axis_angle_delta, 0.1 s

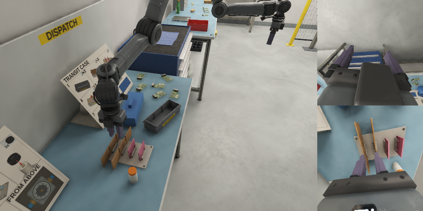R 35 -732 108, 0 0 -100, 96 27 0, 28. L 461 363 217, 0 0 -100, 0 -100 0, 94. Base. Camera 465 -1112 708, -39 66 -64, 86 51 -1

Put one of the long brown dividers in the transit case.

right position: -0.2 -0.1 -0.3
left position: 0.0 0.0 0.0
base: 0.0 0.0 0.0
